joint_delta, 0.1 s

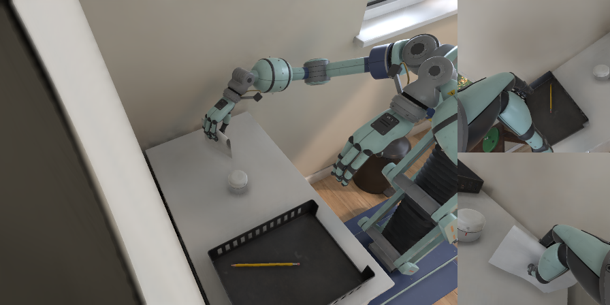R joints 40 52 -19 79 67 -59 -13, 660 -454 84, 22 7 -97, 94 24 23, 0, tips 16 43 121, 21 57 124, 4 59 124, -13 56 122. L joints 100 17 -67 105 67 -109 79, 504 -4 314, 0 0 -100, -100 0 0, 96, tips 15 12 123, 21 -106 124, 4 -106 125, -13 -107 122. Torso joints 408. Camera 917 274 844, -25 -62 -74, -89 44 -7

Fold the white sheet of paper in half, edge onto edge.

R505466520438554558381501t500503499i500498499m500500500r500500500
